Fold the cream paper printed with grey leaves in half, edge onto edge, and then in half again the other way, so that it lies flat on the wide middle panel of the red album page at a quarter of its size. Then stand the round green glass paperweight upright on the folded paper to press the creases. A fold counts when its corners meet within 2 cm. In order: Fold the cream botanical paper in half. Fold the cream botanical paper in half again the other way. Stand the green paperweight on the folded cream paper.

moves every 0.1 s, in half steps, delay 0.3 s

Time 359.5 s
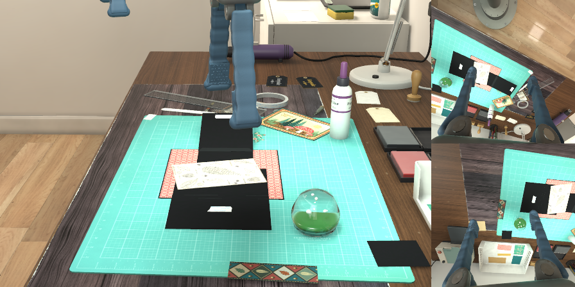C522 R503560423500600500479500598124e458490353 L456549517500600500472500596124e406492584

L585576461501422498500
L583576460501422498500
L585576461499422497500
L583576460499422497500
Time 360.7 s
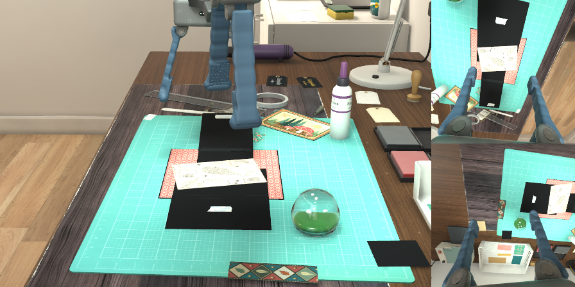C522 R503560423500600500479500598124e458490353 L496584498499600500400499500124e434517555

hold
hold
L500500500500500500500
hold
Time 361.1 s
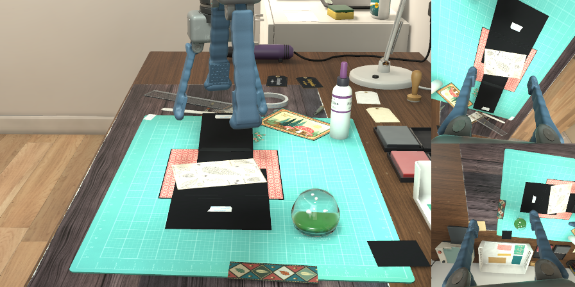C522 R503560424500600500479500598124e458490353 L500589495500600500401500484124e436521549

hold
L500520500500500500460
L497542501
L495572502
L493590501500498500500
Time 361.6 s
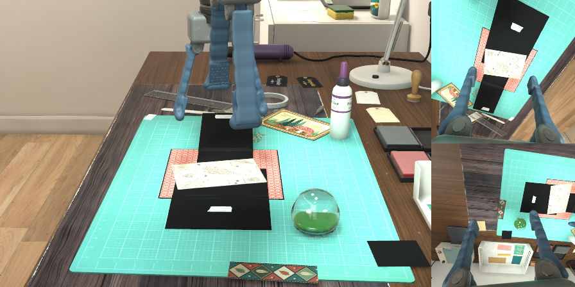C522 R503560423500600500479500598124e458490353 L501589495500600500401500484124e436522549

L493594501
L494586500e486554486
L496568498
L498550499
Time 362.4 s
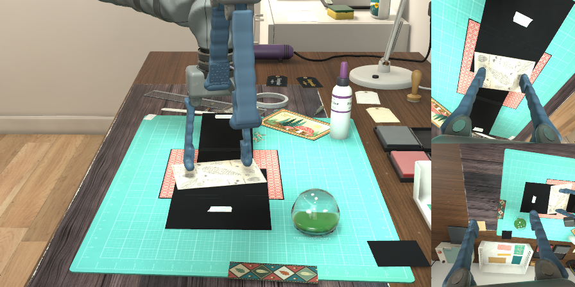C522 R503560423500600500479500598124e458490353 L499612495500600500401500483084e433534545

L500502500
L500506500
L500512500
L500516500
L500518500
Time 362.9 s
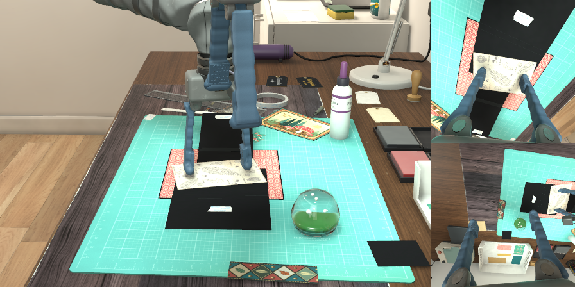C522 R503560423500600500479500598124e458490353 L499613495500600500401500483084e433535545

L500518500
L500520500
hold
hold
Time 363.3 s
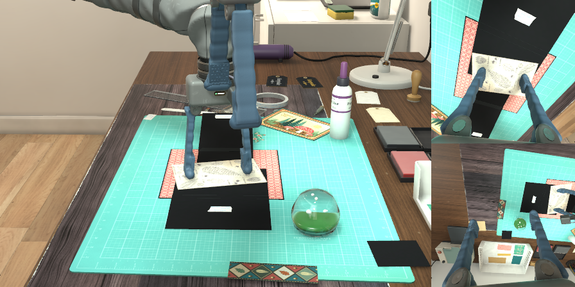C522 R503560423500600500479500598124e458490353 L499615495500600500401500483084e433536544

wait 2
L497520501500500500490
L497520501500500500490
L497520503500500500490
L495520502502500501490
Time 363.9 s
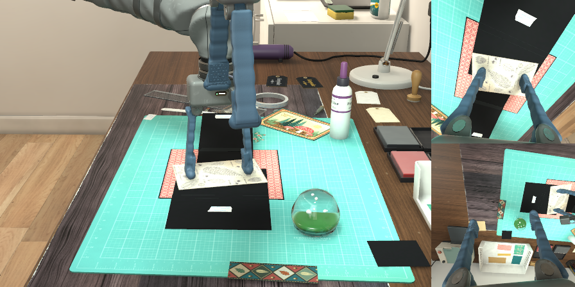C522 R503560423500600500479500598124e458490353 L500615495500600500401500483084e433536544

L495520502502500501490
L495520502502500501490
L497520503500500500490
L497520503500500500490
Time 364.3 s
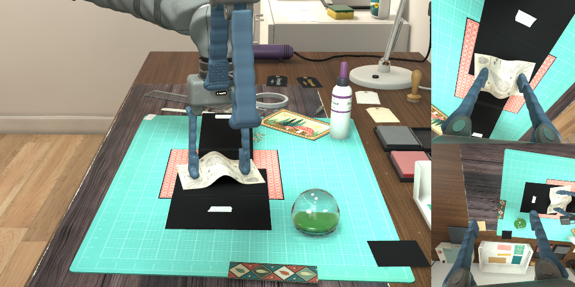C522 R503560423500600500479500598124e458490353 L500615495500600499402500483071e433536544

hold
hold
hold
hold
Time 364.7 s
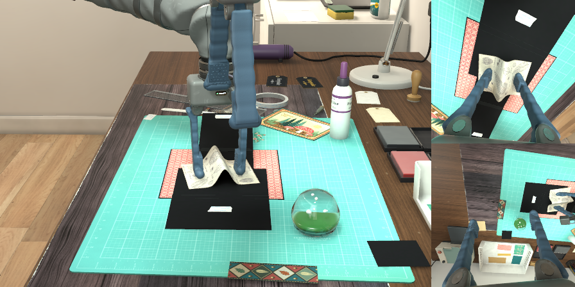C522 R503560423500600500479500598124e458490353 L500615495500600500402500483054e433536544

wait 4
L495500502500500500490
L495482502500500500490
L496474500500500500490
L498474499
L500484500500500500490
L502492501500500500490
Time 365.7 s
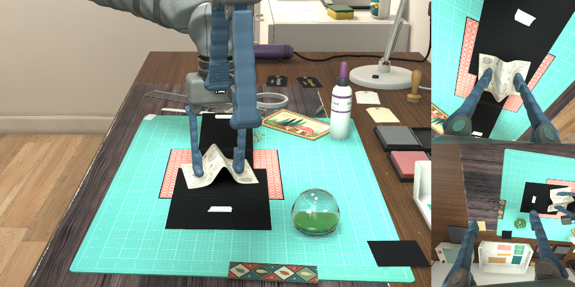C522 R503560423500600500479500598124e458490353 L499614495500600500402500483053e433536545

L500496500500500500490
L500498500500500500490
L500500500500500500490
L500502500500500500490
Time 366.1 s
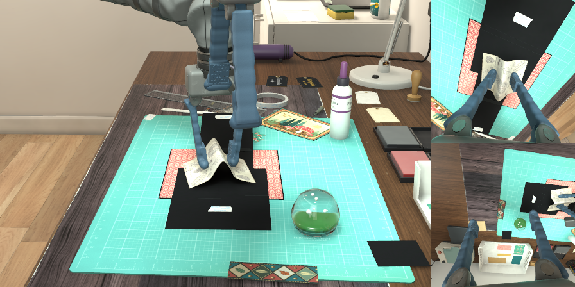C522 R503560423500600500479500598124e458490353 L499611495500600500402500483030e433534546

L500502500500500500490
L500502500500500500493
L500500500500500500495
hold
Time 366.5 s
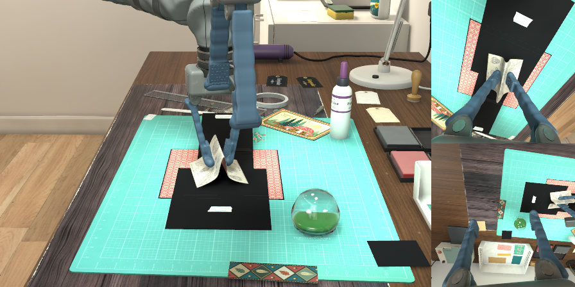C522 R503560423500600500479500598124e458490353 L499611495500600500402500483011e433534546

L500500500500500500540
L500502500500500500540
L500502500500500500540
L500502500500500500540
L500500500500500500539
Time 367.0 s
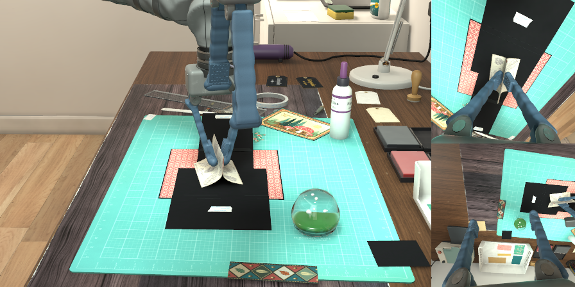C522 R503560423500600500479500598124e458490353 L499611495500600500402500483002e433534546

hold
hold
hold
hold
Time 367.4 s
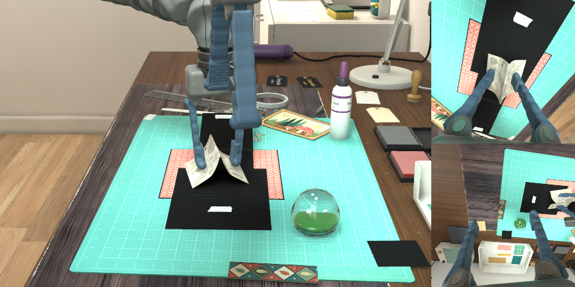C522 R503560423500600500479500598124e458490353 L499611495500600500402500483043e433534546

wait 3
L500498500
L500478500
L500458500
L500456500
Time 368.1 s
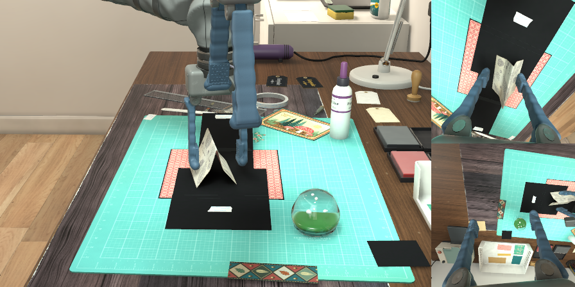C522 R503560423500600500479500598124e458490353 L499611495500600500402500483065e433534546

hold
hold
hold
hold
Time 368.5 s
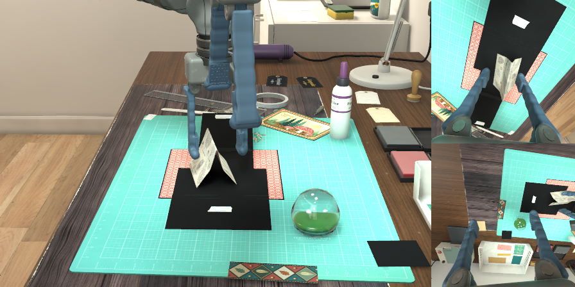C522 R503560423500600500479500598124e458490353 L499605495501600500402501483065e434531547

L490496498500500500460
L480492496500500500460
L480492496500500500460
L489496500500500500460
L496498498499500502460
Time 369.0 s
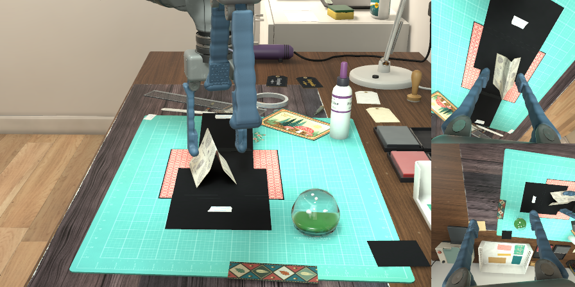C522 R503560423500600500479500598124e458490353 L498604495501600500402500483065e434530548

L500500500501500503477
hold
L500500500500500500500
L500500500
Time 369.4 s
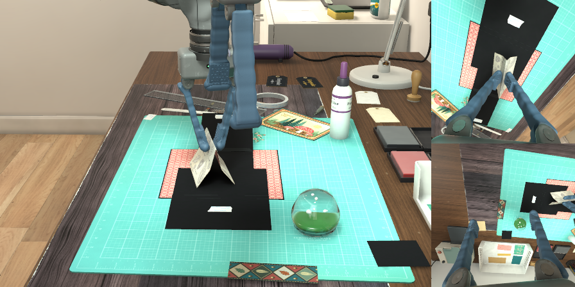C522 R503560423500600500479500598124e458490353 L496604495501600500402500483007e433530549

hold
hold
L500478500
L500456500501500498500
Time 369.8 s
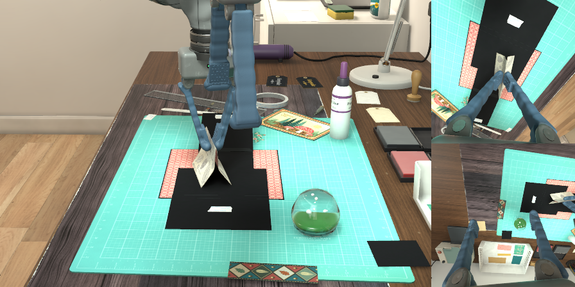C522 R503560423500600500479500598124e458490353 L496603495500600500402500483002e433530549

L503450499505494489500
L504462500510488480500
L506480502515482474500
L507490503517478468500e495488511
L508498501516476466500e501484509
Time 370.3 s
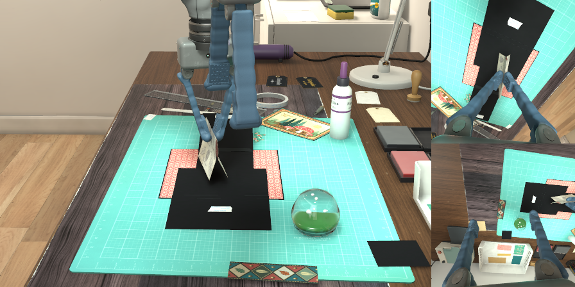C522 R503560423500600500479500598124e458490353 L497598495502600500402502482002e433527551

L508502501517476464500e505478504
L506504500516478466500e510476497
L506504502516478466500e515474491
L506506500516478466500e518474482
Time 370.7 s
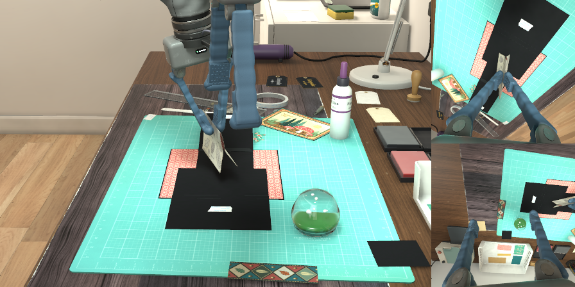C522 R503560423500600500479500598124e458490353 L498596495516598509405518473002e433525553

L506506500517478464500e531454467
L505508498517478464500e542432450
L504506502519476464500e550414430
L503508503518476466500e551414411
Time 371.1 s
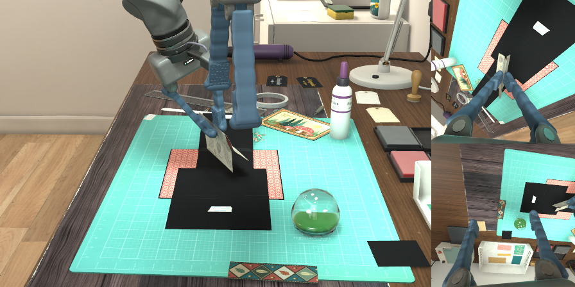C522 R503560423500600500479500598124e458490353 L499596496536591523417542463001e434521552

L503508503518476466500e549424395
L501516503519480464500e544440375
L496526498521484465500e537464360
L491542494522490468500e529492354
